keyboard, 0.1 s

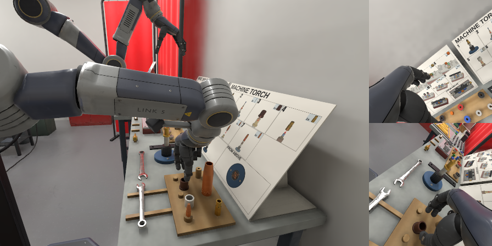R 8 268 402, 0 100 1, -28 -1 96, 37, tips 15 21 124, 24 73 125, 6 73 125, -10 40 66, -21 39 60. L -64 -53 818, 0 100 0, -97 0 -23, 96, tips 15 12 123, 21 -106 124, 4 -106 125, -13 -107 122, -28 -104 102. Base. Camera 328, 1 32 95, 100 -4 0

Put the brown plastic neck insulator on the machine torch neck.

R> f1 s2 q1
